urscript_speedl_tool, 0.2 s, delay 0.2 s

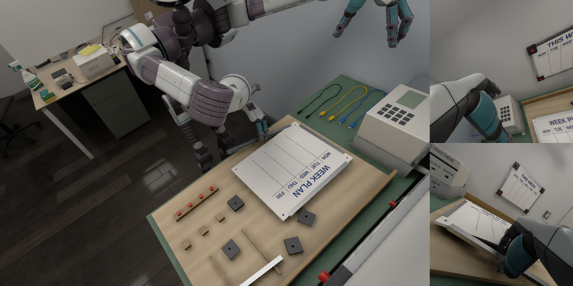R 72 836 725, 13 92 -36, 31 -38 -87, 22, tips 21 37 153, 29 79 155, 6 79 155. L 357 371 640, 0 100 0, -78 0 62, 119, tips 22 14 152, 30 -130 154, 6 -130 154. Base. Camera 891, -13 76 64, 98 18 0

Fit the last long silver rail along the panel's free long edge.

speedl(in_tool([0.006, 0.032, 0.016, -0.10, 0.14, -0.20]), a=5) # right
rq_move(208) # right
set_thumb([0.000, 0.000, 0.000]) # right
set_index([0.000, 0.000, 0.000]) # right
set_middle([0.000, 0.000, 0.000]) # right
speedl(in_tool([0.000, 0.000, 0.000, 0.00, 0.00, 0.00]), a=5) # left
rq_move(0) # left
set_thumb([0.000, 0.000, 0.000]) # left
set_index([0.000, 0.000, 0.000]) # left
set_middle([0.000, 0.000, 0.000]) # left
set_base([0.000, 0.000, 0.00])
